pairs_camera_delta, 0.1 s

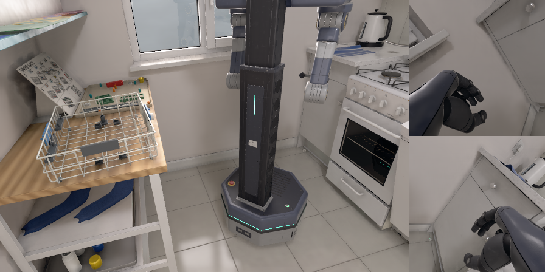R 690 -278 1538, 20 65 73, 39 -74 55, 40, tips 15 19 125, 23 74 125, 6 74 125, -10 40 66, -21 39 59. L 468 -356 1735, 35 59 73, -40 80 -45, 16, tips 15 -31 124, 21 -62 125, 4 -62 125, -13 -63 121, -27 -65 109. Base. Camera 1328, -6 -86 -50

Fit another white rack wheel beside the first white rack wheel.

R: grip=-1 thumb thumb_x=+0 thumb_y=-1 thumb_z=+0 ring ring_x=+0 ring_y=+0 ring_z=+0 little little_x=+0 little_y=+0 little_z=+0 | L: position x=-20 y=+20 z=+0 rotation rx=+1.1 ry=-2.2 rz=+2.6 grip=+1 thumb thumb_x=+0 thumb_y=+0 thumb_z=+0 middle middle_x=+0 middle_y=+0 middle_z=+0 ring ring_x=+0 ring_y=+0 ring_z=+0 little little_x=+0 little_y=+0 little_z=+0 | base forward=+0 left=+0 turn_left=+0.0
